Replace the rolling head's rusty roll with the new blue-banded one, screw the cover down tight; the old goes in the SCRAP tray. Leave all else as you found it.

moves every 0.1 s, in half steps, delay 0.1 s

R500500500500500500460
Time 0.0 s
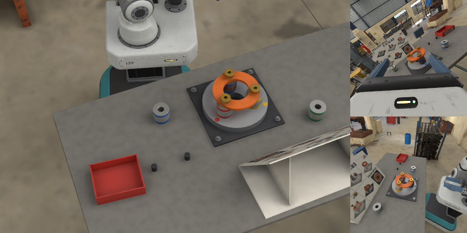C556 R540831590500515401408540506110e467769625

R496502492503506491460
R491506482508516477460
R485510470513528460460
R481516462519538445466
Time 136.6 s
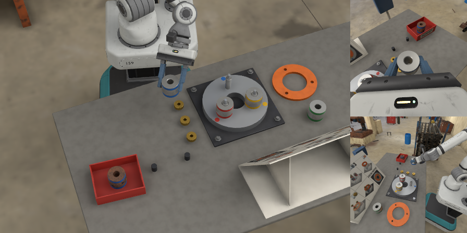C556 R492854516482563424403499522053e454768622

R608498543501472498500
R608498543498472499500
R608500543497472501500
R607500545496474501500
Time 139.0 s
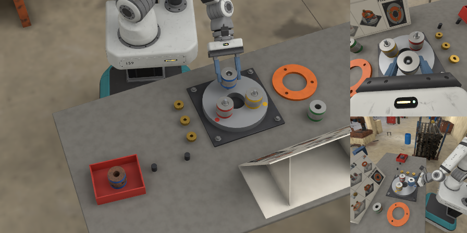C556 R536876534513560421401500484053e475771610

R497518503
R499506502
hold
hold
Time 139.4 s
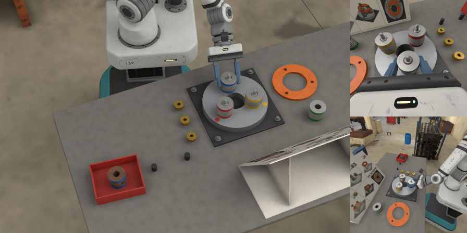C556 R536879534512560421401500484053e478772608

R499504502503500499514
R499504502503500499511
hold
hold
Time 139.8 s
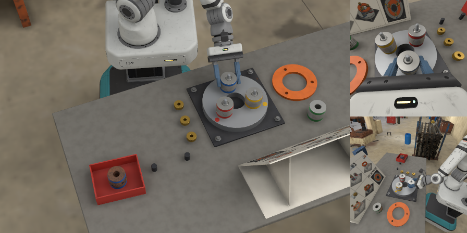C556 R536880534513560421401500484064e478772608

hold
R498498499500500500500
R500486500
R501462498
R504436501504502499500
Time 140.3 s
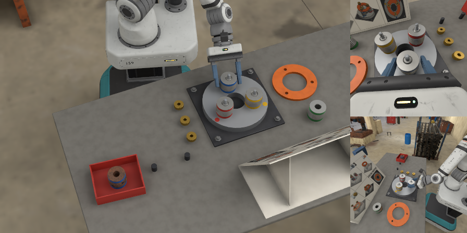C556 R536878534513560421401500484064e475771610

R508416503511502499500
R529418508522504499500
R559440513534506499500
R588468521544506500500
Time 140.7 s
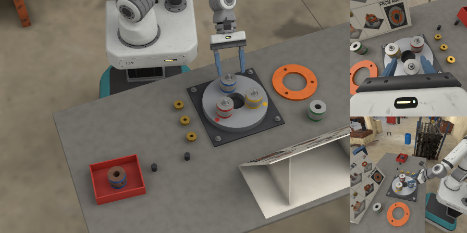C556 R542860536510572431401503488064e467769614

R605492527548508501500
R610506531550508502500
R611516533551508500500
R599530531551510500500
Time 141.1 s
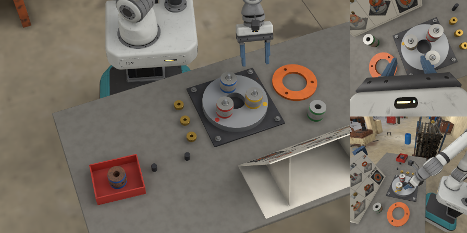C556 R562860542506590457400504494064e484774606

R583556528547510503500
R561580520543510504500
R533594513535508503500
R512590508525506502500
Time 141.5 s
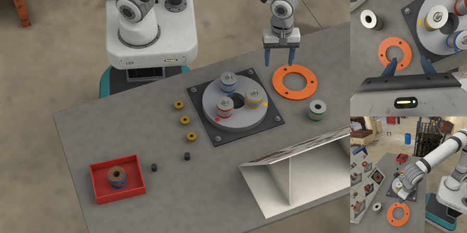C556 R578873548501599489400502502064e502784595

R501572504516504501500
R497548503510502501500
R497522501
R499506502
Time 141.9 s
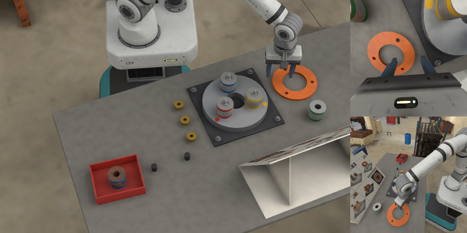C556 R579886549500600500400500504064e506788591

hold
hold
hold
R500514500500500500490
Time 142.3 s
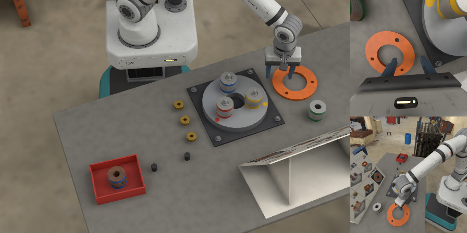C556 R579886549500600500400500504064e506788591

R500528500
R499534502
R497530501
R497518501
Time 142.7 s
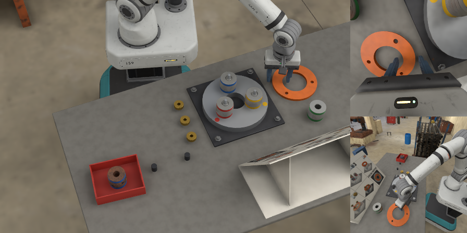C556 R578893549500600500400500504054e508789590

R500506500
hold
R500500500
R500500500500500500460
R500500500500500500460
R500500500500500500460
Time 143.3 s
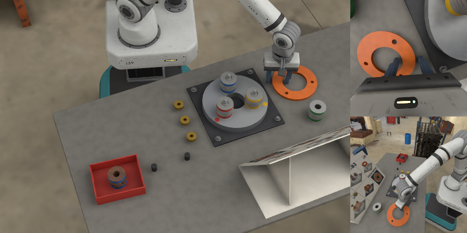C556 R578894549500600500400500504053e509790590

hold
R500498500501500498460
R500498500501500498465
R500498500500500500500
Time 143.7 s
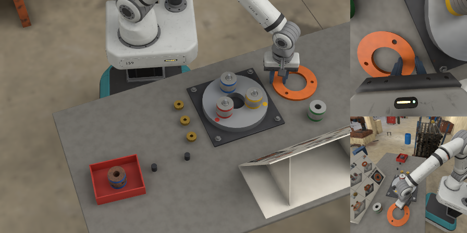C556 R578894549500600500400500504031e508790590

hold
R500496500
R500478500
R500454500
R502424501
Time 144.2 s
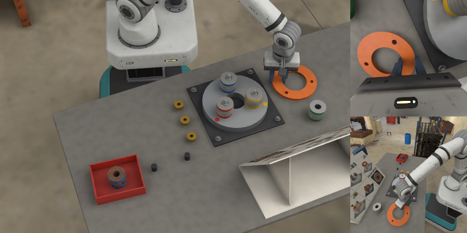C556 R578890549498600500400498504031e508789590

R502402501
R499394497
R491398495
R465414486499502496500
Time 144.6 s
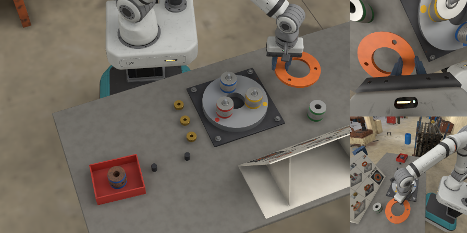C556 R577870549499600500400499504031e502784593

R439436475499504496500
R419462466501506498500
R412484462501506498500
R405494462499506497500
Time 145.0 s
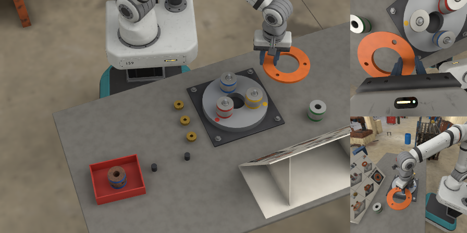C556 R562862542499600501400499508031e491778595

R403494461499506497500
R405492462499506497500
R408494460499506497500
R405494462499506497500
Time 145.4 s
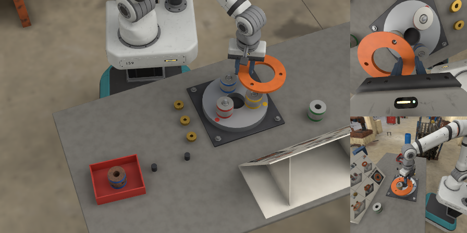C556 R539862532499600500401499513031e480775596

R410496466499504497500
R433508473
R461520485499502497500
R485516493
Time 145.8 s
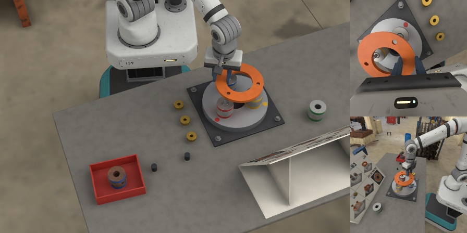C556 R527865527499600500401499515031e475774595

R496504499
hold
R500494500499500496500
hold
R500494500499500496500
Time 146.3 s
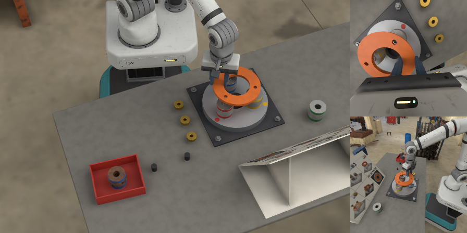C556 R526866527499600500401499515031e475774595

hold
R501502503497502495500
R501510503
R499516502
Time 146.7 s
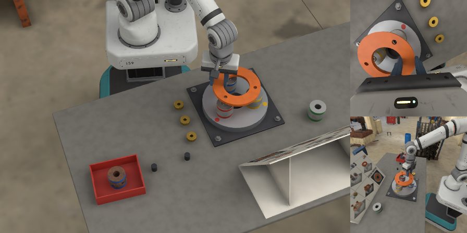C556 R526867527500600500401500516031e475774595

R500516500501500496500
R500518500
R500516500
R499508502
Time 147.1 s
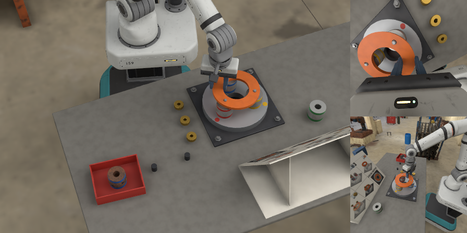C556 R526873527501600500401501516031e476774593

hold
hold
R499506502499500502517
hold
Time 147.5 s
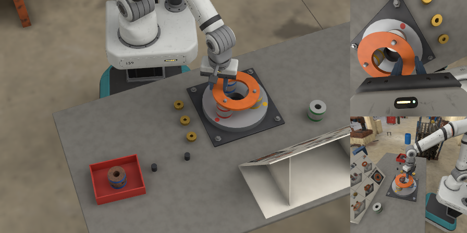C556 R526873527500600500401500516031e476774593

hold
hold
hold
hold
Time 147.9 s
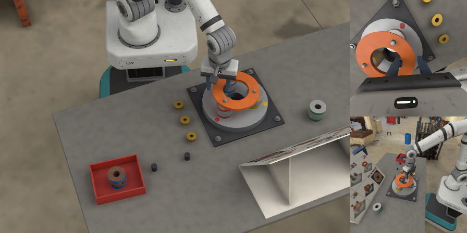C556 R526873527500600500401500516048e476774593

R500488500
R500466500
R494444498
R482432498
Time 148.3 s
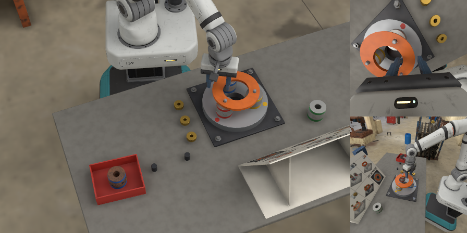C556 R525865527500600500401500516048e474773595

R454442497500498500500
R420470494500494500500
R399498491502494501500
R396516490502494501500
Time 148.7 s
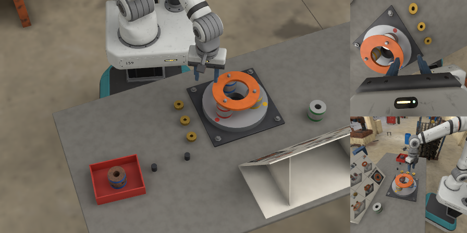C556 R508860525500600500401500512048e467771601

R410536493
R428560495499496502500
R454580497
R477590499
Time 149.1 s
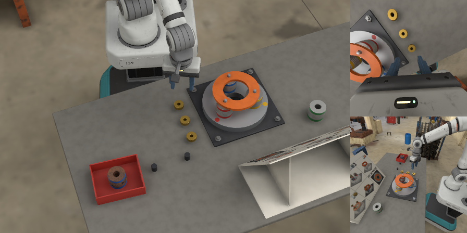C556 R495872524500600500401500510048e464771600

R491582501
R497564501
R500540500
R500518500
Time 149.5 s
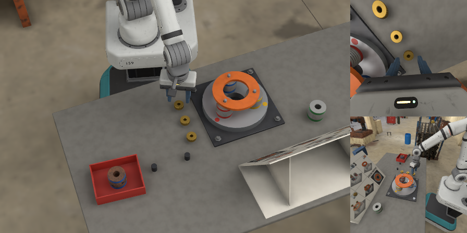C556 R494886524500600500401500510048e466773593

hold
hold
hold
hold
R500514500
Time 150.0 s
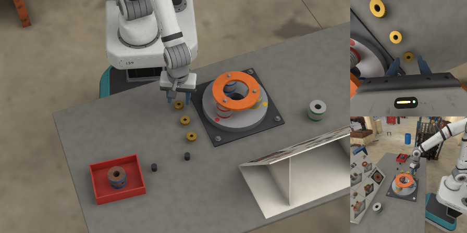C556 R494886524500600500401500510048e466773593

R500528500
R500534500
R499530502
R499518502
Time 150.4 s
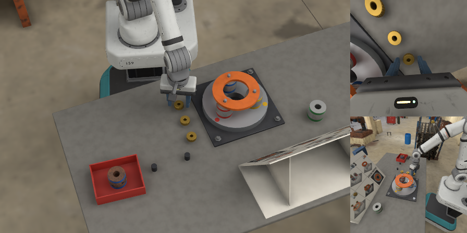C556 R494893524500600500401500510048e468774589

hold
hold
R500498500500500500460
R500500500500500500460
R500500500500500500460
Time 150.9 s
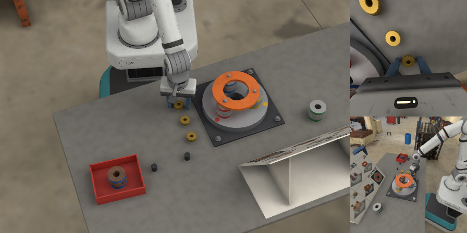C556 R494893524500600500401500510048e468774589

R500500500500500500460
R500498500500500500462
hold
R500496500
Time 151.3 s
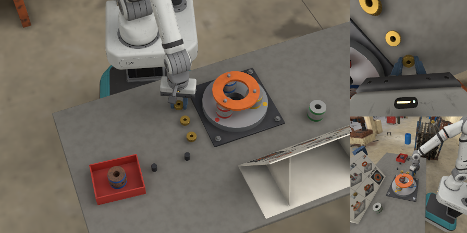C556 R494893524500600500401500510030e468774589

R500478500
R500456500
R500430500500496500500
R502414501500492500500
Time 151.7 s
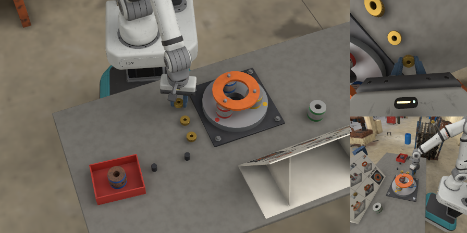C556 R494887524500600500400500510030e466773594

R507406498500488500500
R516408495500488500500
R538420487500486500500
R559434482500484500500
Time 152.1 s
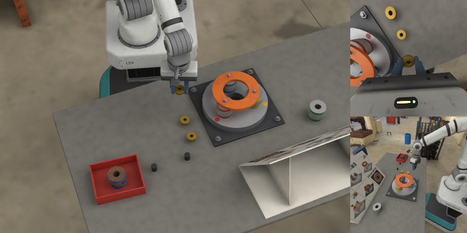C556 R497867523500600500400500501030e464771601

R576458475500484500500
R585478474501486498500
R590492471501486498500
R590498471500486500500
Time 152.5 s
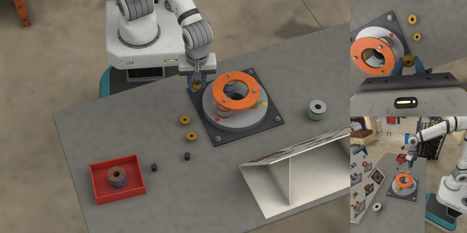C556 R514859518500600500401500490030e471773594

R584508476500488500500
R573518478501490498500
R545528486501494498500
R517534493
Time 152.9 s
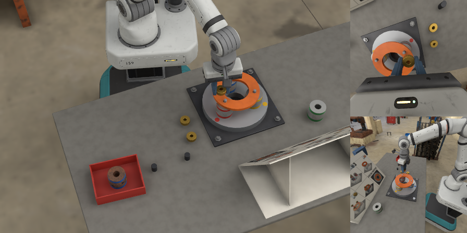C556 R530862513500600501402500481030e480778585

R502522501
hold
hold
hold
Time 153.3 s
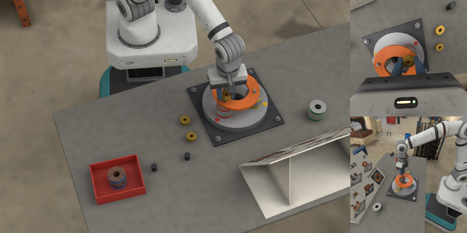C556 R531866513500600500402500481030e480779585

R499506502
R499514502
R499514502
R500510500500506500500
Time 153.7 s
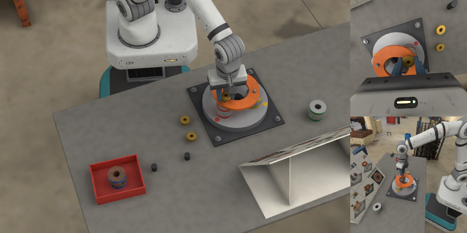C556 R531868513500600500402500481030e481779584

R500504500500546500500
R500502500500588500500
R502504501500608500500
R502504501500614500500
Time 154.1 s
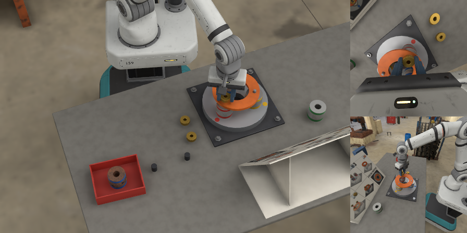C556 R531868513500600500406500533030e481779584

R500504500500614500500
R500504500500614500500
R500504500500614500500
R500504500498614499500
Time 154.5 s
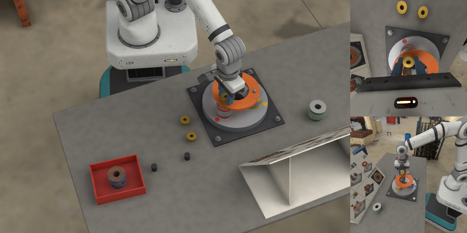C556 R532868513500600500462500592030e481779584

R499504502498614499500
R499502502501614498500
R499502502501614498500
R499502502500614500500
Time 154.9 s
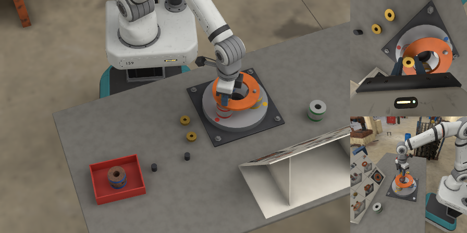C556 R532868513500600500553500585030e481779584

R499502502500614500500
R499502502501612498500
R499502502501612498500
R499502502501614498500
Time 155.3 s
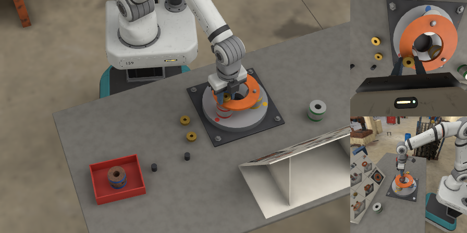C556 R531868512500600500596500529030e481779584

R499502502501614498500
R499502502501614498500
R499502502501614498500
R499502502501614498500
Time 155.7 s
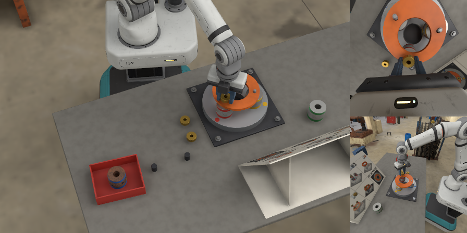C556 R531868512499600500585501448030e481779584

R501502503499614497500
R501502503499614497500
R501502503501614498500
R501502503501614498500
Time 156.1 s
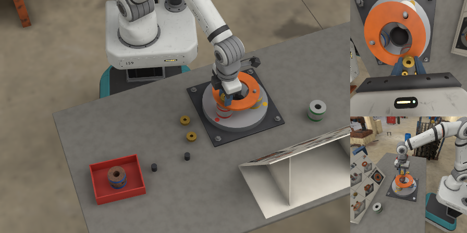C556 R531869513500600500518500402030e481779584

R501502503498614499500
R501502503498606499500
R501498503500566500500
R501494503500526500500
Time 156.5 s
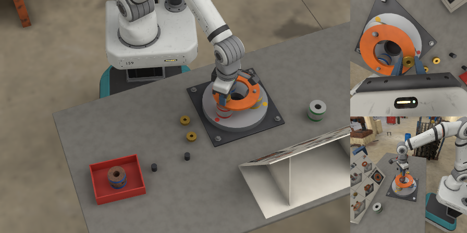C556 R531869513500600500450500414030e481779584

R499492502
hold
hold
R499492502500500500514
R499492502500500500509
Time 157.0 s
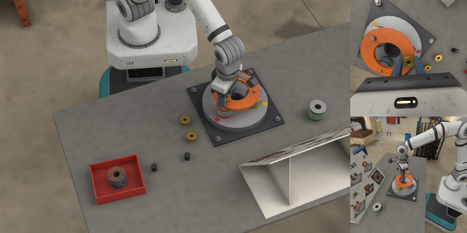C556 R531869513500600500449500414030e481779584

hold
hold
R500502500500474500500
R500502500500430500500
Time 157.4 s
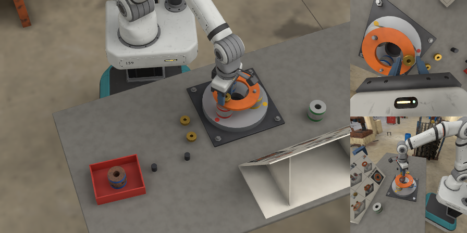C556 R531868513500600500455500411039e481779585

R500502500500400500500
R500502500500390500500
R500502500500388500500
R500500500500386500500
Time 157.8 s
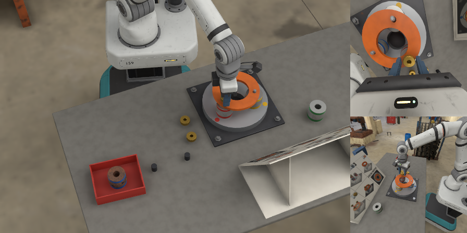C556 R531868513500600500531500405039e481779585

R500500500499386502500
R500500500499388502500
R502500501500388500500
R500500500500388500500
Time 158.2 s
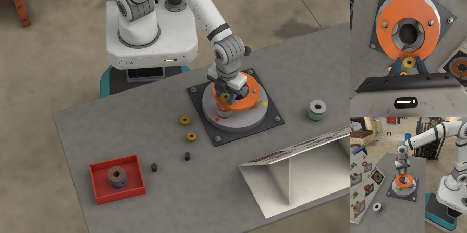C556 R531868513500600500595500470039e481779584

R500500500500388500500
R500500500499388502500
R500500500499388502500
R500500500500388500500
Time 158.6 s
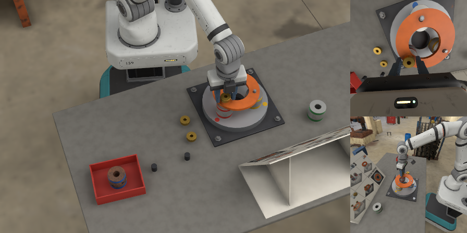C556 R531868513500600500591500541039e481779585

R500500500500388500500
R500500500499388502500
R500500500499386502500
R500500500500386500500
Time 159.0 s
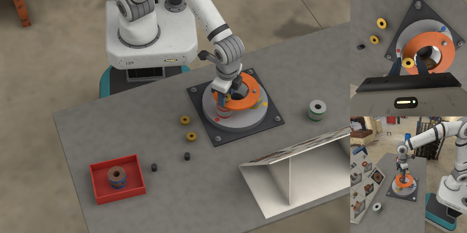C556 R531868513500600500520500598039e481779584

R500500500500388500500
R500500500499388502500
R500500500499388502500
R500500500500388500500
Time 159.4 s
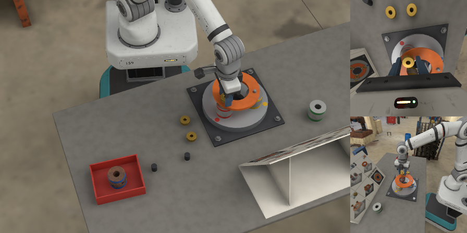C556 R531868513500600500441500581039e481779584

R500500500500388500500
R500500500500388500500
R500500500500412500500
R500500500500456500500
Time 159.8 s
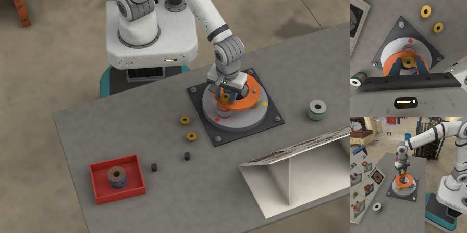C556 R531868513500600500404500527039e481779584

hold
hold
R500498500500502500461
hold
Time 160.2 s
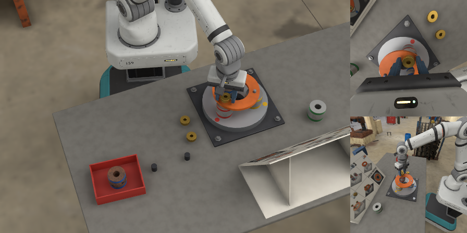C556 R531868513500600500402500522035e481779584

hold
hold
R499500502500508500500
R499500502500546500500
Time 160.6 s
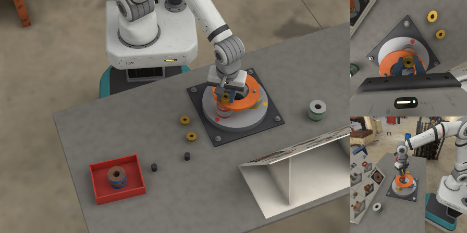C556 R531868513500600500403500524030e481779584

R499500502500588500500
R499500502500608500500
R499500502500612500500
R499500502500614500500
